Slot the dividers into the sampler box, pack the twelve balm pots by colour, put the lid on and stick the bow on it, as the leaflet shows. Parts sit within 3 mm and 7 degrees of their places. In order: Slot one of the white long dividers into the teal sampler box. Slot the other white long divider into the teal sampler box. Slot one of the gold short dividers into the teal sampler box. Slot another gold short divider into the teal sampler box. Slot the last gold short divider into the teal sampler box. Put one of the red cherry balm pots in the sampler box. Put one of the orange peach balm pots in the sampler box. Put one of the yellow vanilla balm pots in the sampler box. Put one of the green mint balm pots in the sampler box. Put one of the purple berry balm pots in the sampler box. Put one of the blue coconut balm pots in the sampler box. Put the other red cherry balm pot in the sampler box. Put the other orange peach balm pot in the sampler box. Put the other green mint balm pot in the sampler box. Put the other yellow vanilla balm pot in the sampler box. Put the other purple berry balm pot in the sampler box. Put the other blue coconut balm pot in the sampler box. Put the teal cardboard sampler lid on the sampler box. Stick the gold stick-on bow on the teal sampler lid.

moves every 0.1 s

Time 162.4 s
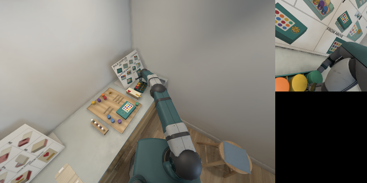C551 R510694446507600502473500596016t515525624i515567625m507544565e532612336 E509551

R500504500501500500500
hold
hold
Rt500505499i500495499
Rt500502500i500498500
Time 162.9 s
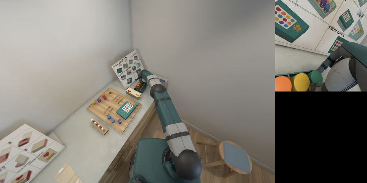C551 R510696445507600503472499596016t515525624i515567625m507544565e532613336 E509551

Rt500499500i500501500
Rt500497500i500503500
Rt500496500i500504500
hold
Rt500499500
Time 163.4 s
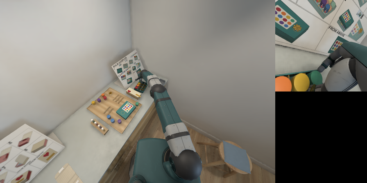C551 R510696445507600503472499596022t515521625i515571626m507544565e532613336 E509551

Ri500501500m500499503
R500497500i500501500m500500506
R500485500m500500506
R498472499t500498500i500503500m499500506
R490464494499499500500
R480465487499498501500
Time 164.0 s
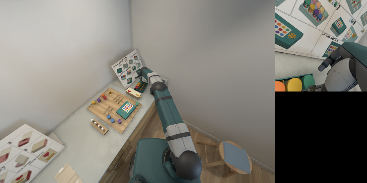C551 R508687445507600503472500596024t515520625i515574626m506543573e531605335 E509551

R466477478499497501500m500500502
R456491472499496502500
R450499469499495502500
R449500468499495502500
R449500468499495502500
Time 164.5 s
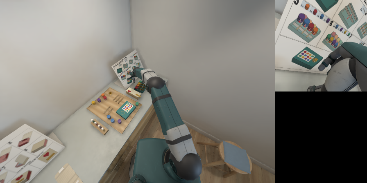C551 R487681431504600502465500594025t515519624i515575626m506543574e523590329 E509551

R449500468499495502500
R449500469499494502500
R448499469499494502500
R448500468499494503500
R449500467499495503500
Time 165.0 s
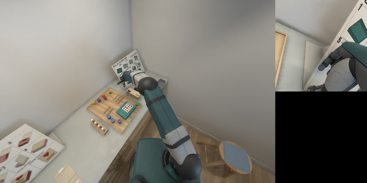C551 R461681416499600501455499590025t515519624i515575626m506543574e512586322 E509551

R448500467498494502500
R448500468498494502500
R448500469498494502500
R448500468499495503500
R448499468499494503500
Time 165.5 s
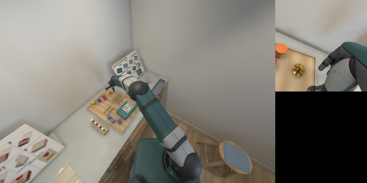C551 R435681400496600498447500585025t515519624i515575626m506543574e501586316 E509551

R448499468498494502500
R448500468498494502500
R449501469498495502500
R453504470498495502500
R459509473499496502500
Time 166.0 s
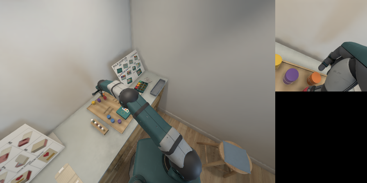C551 R411681386493600494439500580025t515519625i515575626m506543574e490593310 E509551

R474517483
R489521493500499501500
R499515499
hold
hold
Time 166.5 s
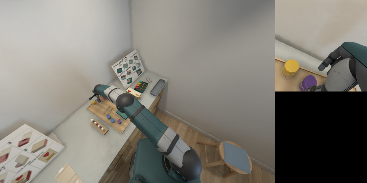C551 R402688380492599494437500578025t515519624i515575626m506543574e487600309 E509551

R500507499
R499514499
R500516499
R500512499t500506500i500494500
R501508500
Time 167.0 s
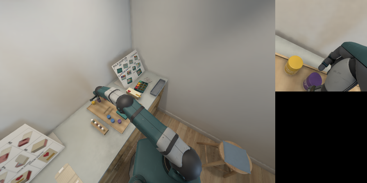C551 R402694380492599493437500578024t515520625i515574626m506543574e486603309 E509551

R500505500i500494500
Rt500505500i500494500
Rt500504500i500494500
Rt500502499i500497499
Rt501506498i501493498m500500498
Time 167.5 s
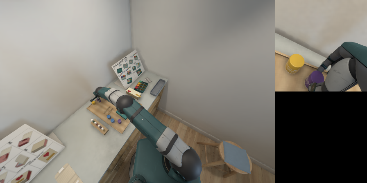C551 R402695380492599494437500578016t515525625i515568626m506543574e486604309 E509551

R500497500m500500497
R500484500t501508499i501493499
R502470500m500500497
R512462504500502500500m500500497
R524464509500503500500m500500497
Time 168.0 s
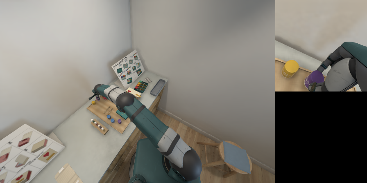C551 R404685381491599494438500578015t515526625i515568626m506544570e488596309 E509551

R539476515500505500500
R548490518499507499500i501492498m500500497
R554498519499508499500
R554500520500508500500
R554500520500508500500m500501498
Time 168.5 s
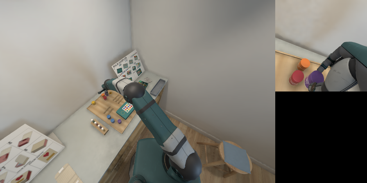C551 R424679388491599495446500584015t515526625i515567626m506544567e498581311 E509551

R554500520499509500500
R554500520499509500500
R554500520500509500500
R555500520500509499500
R556500520500509499500
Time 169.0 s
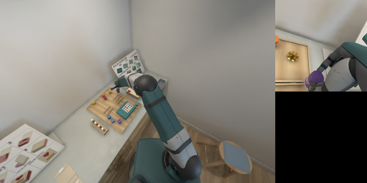C551 R454679399490599496462500592016t515525625i515567626m506545565e510575315 E509551

R556499521500509499500
R555499521500509500500
R554500521500510500500
R554500521500510500500
R555500520500509500500
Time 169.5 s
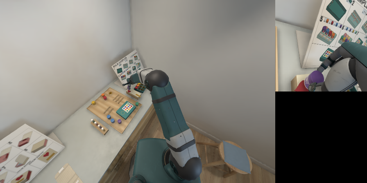C551 R481679409489599498478500598016t515525625i515567626m506545565e522572318 E509551

R555500520500509500500
R553502520500509500500
R549505518500508500500
R532514511500505500500
R514520504
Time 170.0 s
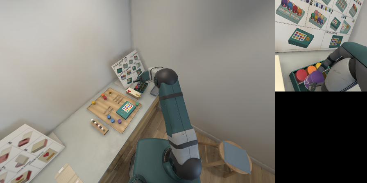C551 R504682417489599499492500600016t515525625i515567626m506545565e531574323 E509551

R503517501
R501506501500500500500
hold
hold
R500502500500499499500
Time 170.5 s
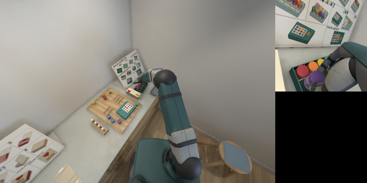C551 R505686417489599499492500600016t515525625i515567626m506545565e531576324 E509551

R500504501
R501508501
R501512501
R501515500
R500515500
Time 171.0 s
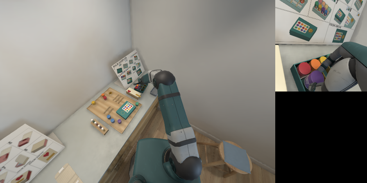C551 R506691418490600499491500600016t515525625i515567626m506545565e531579326 E509551

R500514500
R500514499
R500510499
hold
R501500500
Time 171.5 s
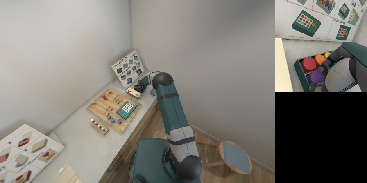C551 R506696418490600499491500600016t515525625i515567626m506545565e531583328 E509551

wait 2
R500500500
Rt500504499i500497499
Rt500499500i500499500
Rt500498500i500502500
Rt500496500i500504500
Rt500496500i500504500
Rt500496500
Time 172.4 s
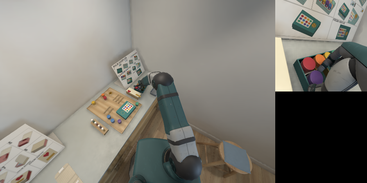C551 R506696418490600499491500600020t515523625i515571626m506545565e531583328 E509551

Rt500498500m500499503
Rm500499505
R500492500t500501500m500500506
R500479500m500500506
R497467496500499499500t500499500i500502500
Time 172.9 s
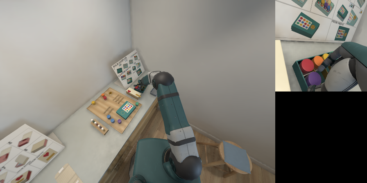C551 R506693417490600499491500600023t515521625i515573626m506544571e531581326 E509551

R492462487500497499500
R484469475500494498500m500500501
R475483462500491497500m500500501
R468495454500488497500
R466500451501487497500
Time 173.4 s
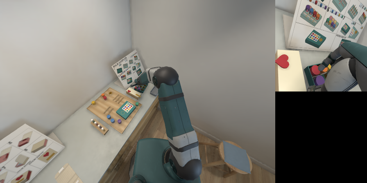C551 R497681404494600499479500598025t515519625i515574626m506543574e528567317 E509551

R466500451501487497500
R467500451501487498500
R467500451500487497500
R466500450500486497500
R465500449501485497500
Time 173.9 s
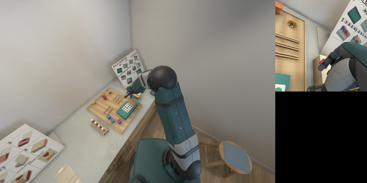C551 R481681379499600500457500590025t515519625i515575626m506543574e521558306 E509551

R466500450501485498500
R466500450501485498500
R467501450501485498500
R466501450501484498500
R466501450502483498500
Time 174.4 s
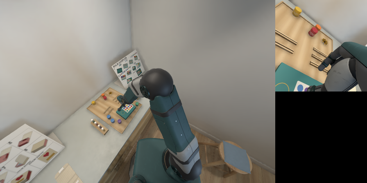C551 R466681357503600503436499577025t515519625i515575626m506543574e513554296 E509551

R466500449502483498500
R467500449502483498500
R468502450501484498500
R470507454501485498500
R477513465501489499500
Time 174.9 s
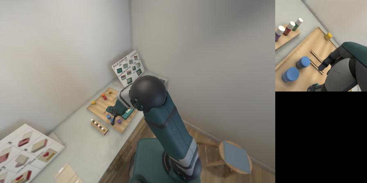C551 R449682331506599509415500553025t515519625i515575626m506543574e506553286 E509551

R487520481500494500500
R495519493
hold
R499502499
hold
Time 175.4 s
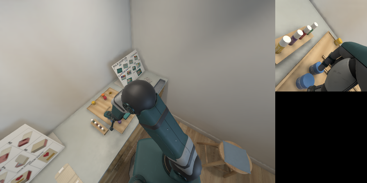C551 R446688326505599509413500549025t515519625i515575626m506543574e501556287 E509551

hold
R500507500
R501513499
R501515499
R500512499t501506500i500494500
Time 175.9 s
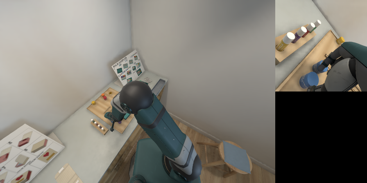C551 R446692326505599509413500549025t515519625i515575626m506543574e499559289 E509551

R500508499
R500504500t500506500i500493500
Rt500505500i500493500
Rt500501499i500497499
Rt500505498i500494498m500500499
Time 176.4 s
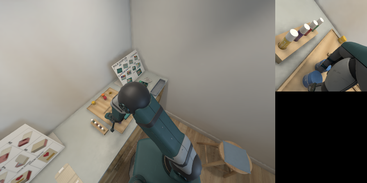C551 R446695326505599509413500549016t515524625i515568626m506543574e497561289 E509551

Rt501507498i501493498m500500497
R500498500
R500485500m500500497
R501471501t500507499m500500497
R507463509500502500500m500500497
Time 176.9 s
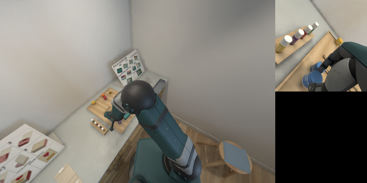C551 R446687326505599509413500549015t515525624i515567625m506544570e501557287 E509551

R513464520500505500500
R520477534500509500500m500500497
R526492543500511500500
R530500548500512500500
R530500550500512500500m500501498
